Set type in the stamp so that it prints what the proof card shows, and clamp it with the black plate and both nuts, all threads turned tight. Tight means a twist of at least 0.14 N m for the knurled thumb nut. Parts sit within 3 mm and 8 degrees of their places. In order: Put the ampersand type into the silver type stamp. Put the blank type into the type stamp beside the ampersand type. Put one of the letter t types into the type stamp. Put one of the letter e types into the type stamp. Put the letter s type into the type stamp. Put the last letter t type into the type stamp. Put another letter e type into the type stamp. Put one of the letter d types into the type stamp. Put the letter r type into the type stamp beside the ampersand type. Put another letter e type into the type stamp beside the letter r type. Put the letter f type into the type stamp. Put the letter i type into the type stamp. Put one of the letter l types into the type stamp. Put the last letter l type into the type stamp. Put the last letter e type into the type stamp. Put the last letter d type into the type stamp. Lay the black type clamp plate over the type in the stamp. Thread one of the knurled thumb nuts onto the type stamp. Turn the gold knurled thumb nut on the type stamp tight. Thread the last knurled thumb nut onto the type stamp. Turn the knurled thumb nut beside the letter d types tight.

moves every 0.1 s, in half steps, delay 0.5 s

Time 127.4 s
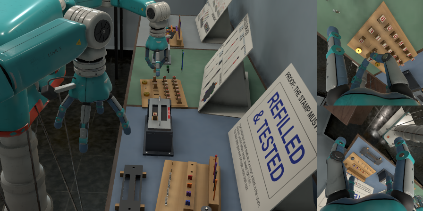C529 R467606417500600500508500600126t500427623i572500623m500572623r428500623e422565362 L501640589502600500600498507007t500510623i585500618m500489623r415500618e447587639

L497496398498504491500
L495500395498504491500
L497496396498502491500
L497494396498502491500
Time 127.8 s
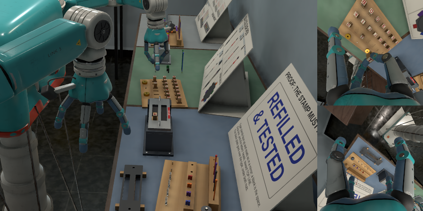C529 R467606417500600500508500600126t500427623i572500623m500572623r428500623e422566363 L501632570508600498600492505007t500510623i584500618m500489623r416500618e457587632

L497494396496502491500
L497496396498502491500
L497496396498502491500
L493496397498504491500
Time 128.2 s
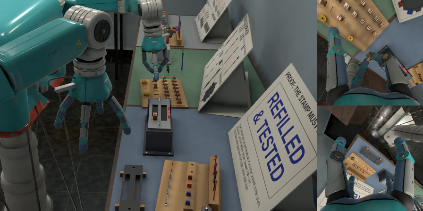C529 R467606417500600500508500600126t500427623i572500623m500572623r428500623e422566363 L500632550514599497599486503007t500510623i584500618m500489623r416500618e467591621

L494500401497504493500
L497510410499502496500
L498520435
L497524461498500498500
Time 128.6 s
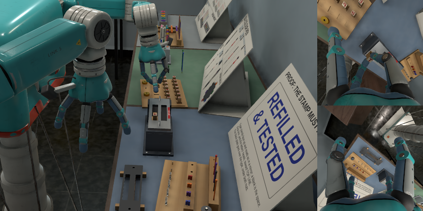C529 R467606417500600500508500600126t500427623i572500623m500572623r428500623e422566363 L500632524521598494598479502007t500510623i584500618m500489623r416500618e480593598

L497516483
L499502496
hold
hold
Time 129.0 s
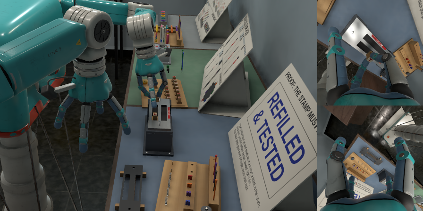C529 R467606417500600500508500600126t500427623i572500623m500572623r428500623e422566363 L500634505524597494597476500007t500510623i584500618m500489623r416500618e483594580

L497508495
L498518491
L498518491
L499510496
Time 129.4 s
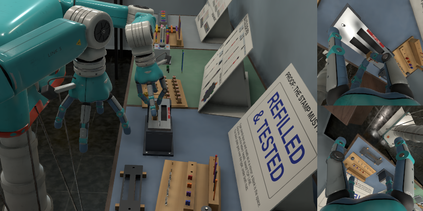C529 R467606417500600500508500600126t500427623i572500623m500572623r428500623e422566363 L500637503524597493597476501007t500510623i584500618m500489623r416500618e483595578

L494502499500500502500
L490498498501500506500
L494498497500500512500
L502500498501502518500
